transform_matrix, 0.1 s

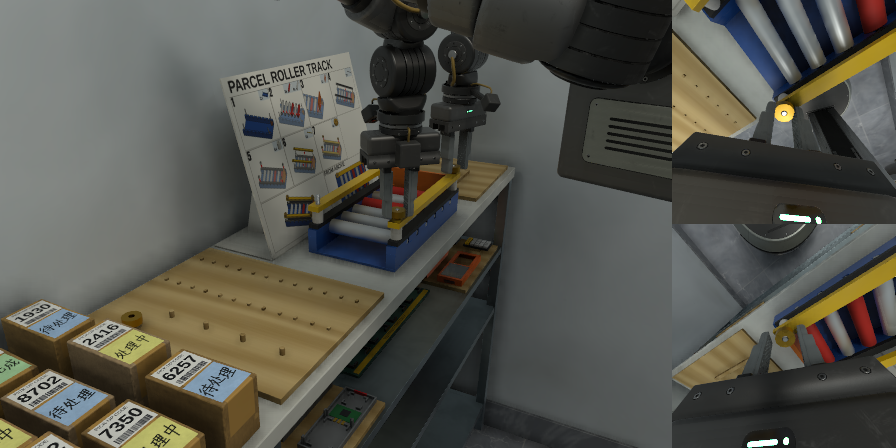R 453 -90 924, 0 0 -100, 7 100 0, 36. L 376 171 925, -1 0 -100, -51 -86 0, 24. Camera -162 825 1247, 66 -64 -38, -70 -72 0
right matrix: -0.997 0.071 -0.002 0.453 0.071 0.997 0.005 -0.090 0.002 0.005 -1.000 0.924; gripper: 0.036
left matrix: 0.863 -0.505 -0.007 0.376 -0.505 -0.863 0.001 0.171 -0.006 0.003 -1.000 0.925; gripper: 0.024

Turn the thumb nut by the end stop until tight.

right matrix: -0.871 -0.492 -0.004 0.454 -0.492 0.871 0.003 -0.090 0.002 0.005 -1.000 0.924
left matrix: 0.441 -0.897 0.000 0.378 -0.897 -0.441 -0.004 0.170 0.003 0.002 -1.000 0.925; gripper: 0.013
